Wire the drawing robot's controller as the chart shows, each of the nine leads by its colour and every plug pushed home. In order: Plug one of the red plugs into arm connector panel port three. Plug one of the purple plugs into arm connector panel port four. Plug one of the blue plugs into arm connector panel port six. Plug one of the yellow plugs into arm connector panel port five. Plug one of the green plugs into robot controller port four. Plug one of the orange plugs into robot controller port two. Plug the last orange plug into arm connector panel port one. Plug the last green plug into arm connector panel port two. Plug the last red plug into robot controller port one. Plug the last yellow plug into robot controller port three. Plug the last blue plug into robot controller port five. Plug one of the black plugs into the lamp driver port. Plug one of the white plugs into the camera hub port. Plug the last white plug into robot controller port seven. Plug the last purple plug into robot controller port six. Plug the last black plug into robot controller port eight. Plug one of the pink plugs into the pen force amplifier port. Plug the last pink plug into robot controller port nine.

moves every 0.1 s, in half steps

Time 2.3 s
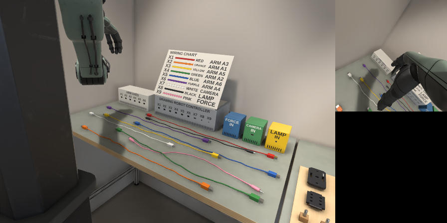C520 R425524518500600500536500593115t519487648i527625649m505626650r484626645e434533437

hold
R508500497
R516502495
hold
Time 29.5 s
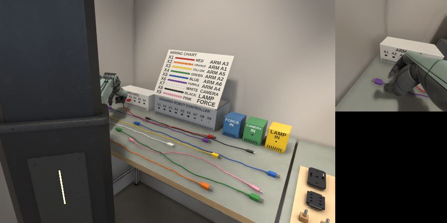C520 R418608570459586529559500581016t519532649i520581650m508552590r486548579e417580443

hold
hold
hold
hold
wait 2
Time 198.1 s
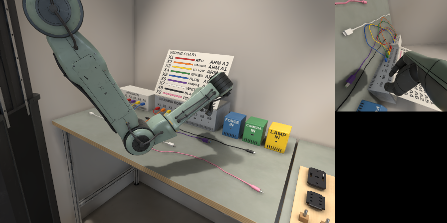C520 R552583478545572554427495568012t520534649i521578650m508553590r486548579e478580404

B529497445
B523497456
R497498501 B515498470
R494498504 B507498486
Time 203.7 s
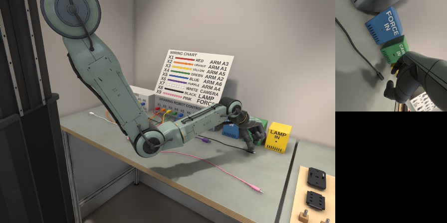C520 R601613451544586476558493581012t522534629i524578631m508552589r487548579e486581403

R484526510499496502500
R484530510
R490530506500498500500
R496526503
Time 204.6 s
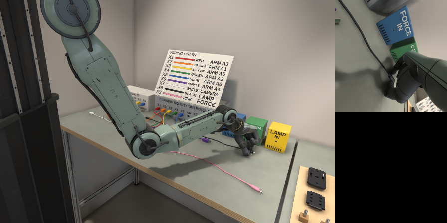C520 R599621453544586476557493582011t521535628i524578631m508552589r487548579e483582402

Rt501503501i501495500
hold
Rt501504501i501495500
Rt501503500i500495500
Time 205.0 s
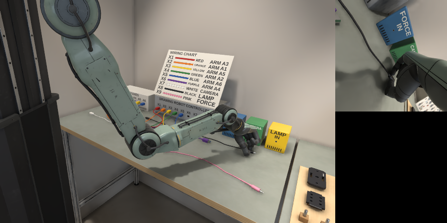C520 R599621453544586477557493582005t522539629i525572631m508552589r487548579e483582402

Ri500495500
Rt500502500i500495500
Rt500503500i500495500
Rt500504500i500499500
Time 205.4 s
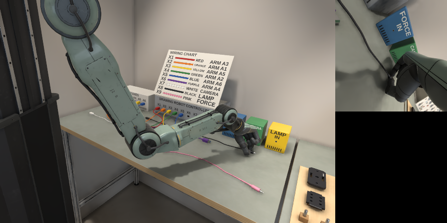C520 R599621453545586477557493582000t522541629i524568631m508552589r487548579e483582402

Rt501505497i501494497m500500499r500500499
Rt502511494i503488493m500500496r500500496
Rt503516491i504483490
Rm500500496r500500496
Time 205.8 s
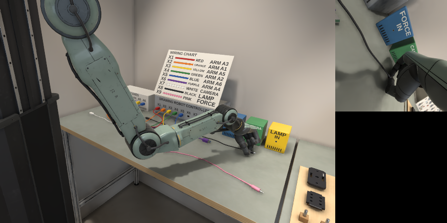C520 R599621453545586477557493582000t522542629i524568630m508552585r487548576e483582402

Rt502518491i503482490m500500496r500500497
Rm500500496r500500497
Rt503518490m500500496r500501497
hold
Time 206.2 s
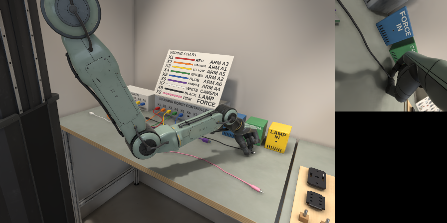C520 R599621453545586477557493582000t522542629i525568631m508552580r487549572e483582402

R499502497m500500496r500501497
R498488495
R497468492m500501497r500501497
R500440487t502514492i502486491
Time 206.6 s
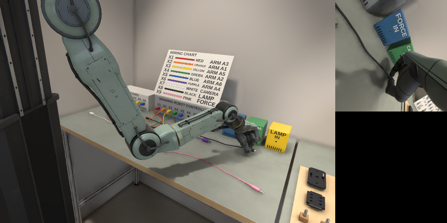C520 R598616452544587477557493582000t522542629i525568631m508553576r487550568e483582402

R504420478t502510495i501490494m500501498r500501498
R518410469i501490494m500501499r500502499
R534406459t503512494i502488493
R550406449t503514493i503487492
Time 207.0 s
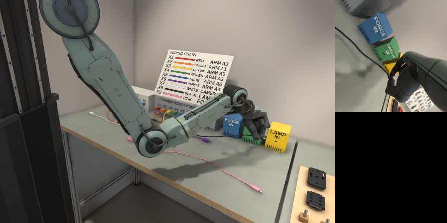C520 R603596444545586477556493582000t522541629i525567631m508554575r487552567e488580402

R562410441t503516492i503485491
R566414439t503517490i502484489
R566414439t502516492i502485491
R565414441t502515492i503486492
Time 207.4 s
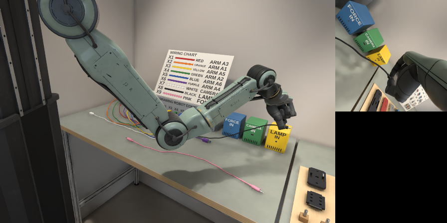C520 R618577431544586477556493582000t522541629i524567631m508554575r487552567e504571399

R565414441500496500500t502516491i503485491
R565416441500488500500t503518490i504484490
R565418441500480500500t503518490i502483489r500499500
R559424444500472500500
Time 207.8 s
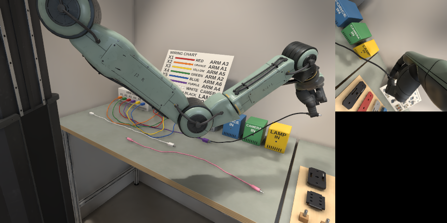C520 R632558418547587482546494588000t522541629i524567631m508554575r487552567e521556393

R547440454500462500500
R526472475501456498500
R500508496503454499500
R475546519502454501500
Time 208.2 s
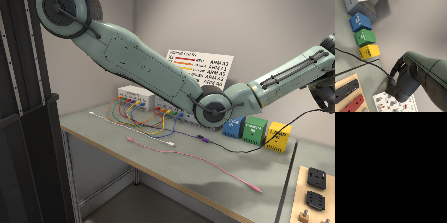C520 R636555415550586499514493599000t522541629i525567632m508554575r487551567e530544385

R455576536500454500500
R444592546500454500500
R440594549500454500500
R440594549501454503500
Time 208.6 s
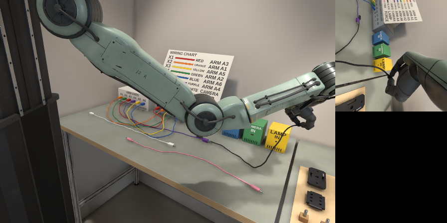C520 R624575426548586516479494598000t522541629i525567632m508554575r487551567e526551385

R441594547501456503500
R441594547500460500500
R442594550500464500500
R444594546501474503500
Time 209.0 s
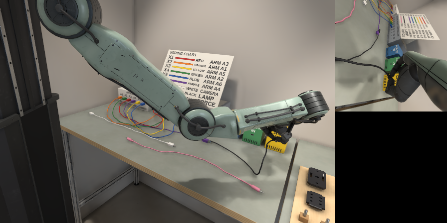C520 R610596437541586530451493587000t522541629i525567632m508554575r487551567e521556389

R447596543501484503500
R456592534499492502500t503517491i503484490
R467584526t503514492i502487491
R480568513t503516491i503485490
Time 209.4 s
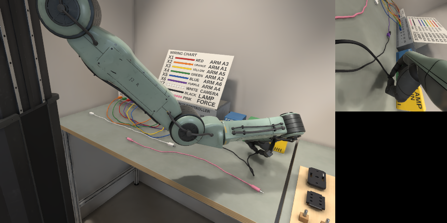C520 R602616444538587531447493584001t522541629i524567631m508554575r487551567e515562392

R490550506t503518490i503484489
R497524501t503519489i504483489
Rt503517491i503485490
Rt503517490i502484489
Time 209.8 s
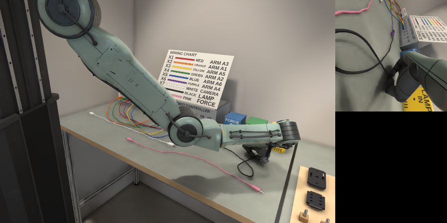C520 R601621444539587531447493584001t522541629i524567631m508554575r487551567e514563392

Rt503519490i504483489
Rt503515492i503487492r500501500
Rt502510494i502490494m500500499r499501499
Rt502506497i501494497
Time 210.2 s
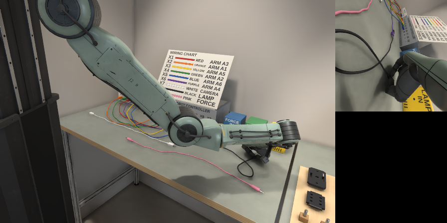C520 R601621444539587531447493585001t523541629i525567631m508554575r486552566e514563392

Rt500502499i500498499m501500500r500499500
Rt499500500i499500500m500500501
Ri499501500
Rt500499500i499501500
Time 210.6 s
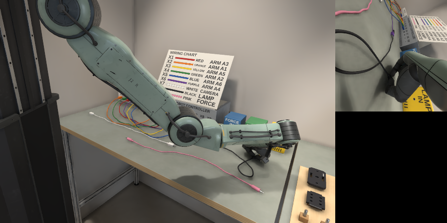C520 R601621444539587531447493585002t522541629i524568631m508554575r486551567e514563392

Rt501498500i500502500
Rt501496500i500503500
Rt500493500i499509499m500499504r500499504
Rt500490502i499512499m500498508r500498506
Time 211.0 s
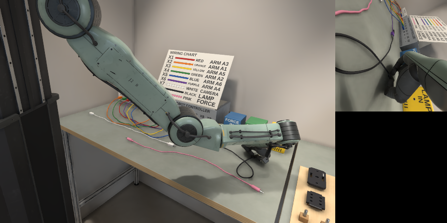C520 R601621444539587531447493585010t522535629i524575631m508553578r486550569e514563392

Rt500491502i499507500m500498509r500499508
Rt500494500m500500508r500499507
R500502500t500497499i500499500m500500506r500499506
Rt500499499r500499504
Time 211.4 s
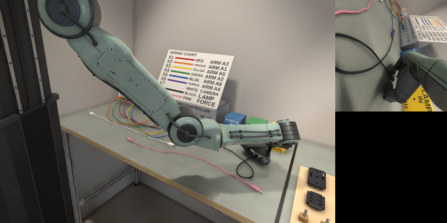C520 R601621444539587531447493585018t522528629i523580631m508552588r486549578e514563392

Rt501501499m500500502
hold
Rt500502500
Rt500502501
Rt500503501
Rt500502500
R500496500t500502500
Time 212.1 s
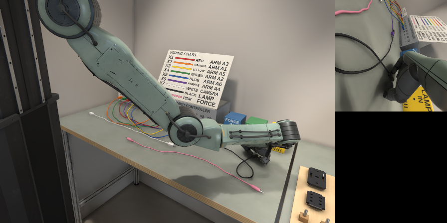C520 R601621444539587531447493585015t522532629i523579631m508552589r486548579e514563392

R500488500504506502500
R500480500507514504500t500501500
R500476500510522507500
R500474500513532509500
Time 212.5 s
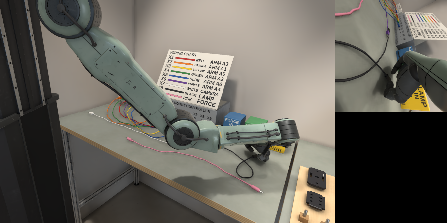C520 R601617444539587531456487589013t523533629i523579631m508552589r486548579e511566391

R501474498515542510500
R499474497518546513500
R499474497520548514500
R499476497521550512500
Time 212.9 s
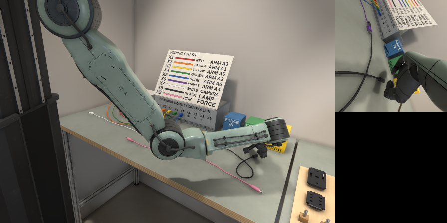C520 R601611444541587529490473596013t523534629i523579631m508552589r486548579e500574389

R497476496521548512500
R495478497518548513500
R493478496518548513500
R491478496519548512500
